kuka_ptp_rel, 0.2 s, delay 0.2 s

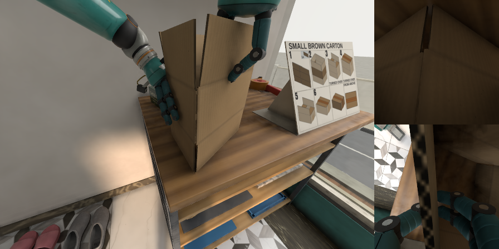R joints 91 52 -65 102 92 -91 26, 461 -101 208, 6 6 -100, 71 70 9, 0, tips 0 -7 145, 12 6 146, -12 7 146. L joints 101 30 -113 54 -14 56 -3, 552 -16 101, -16 -62 -77, 97 -25 0, 126, tips 0 96 132, 12 -103 128, -12 -104 128. Torso joints 480. Base. Head -3 32. Camera 197 -5 256, 85 -4 -53, -5 -100 0

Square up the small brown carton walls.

R: PTP_REL {A1 -0.06, A2 0.01, A3 0.01, A4 0.47, A5 -0.03, A6 0.03, A7 0.44}
L: PTP_REL {A1 0.21, A2 -2.72, A3 -0.38, A4 -3.29, A5 -0.84, A6 2.29, A7 -0.02}
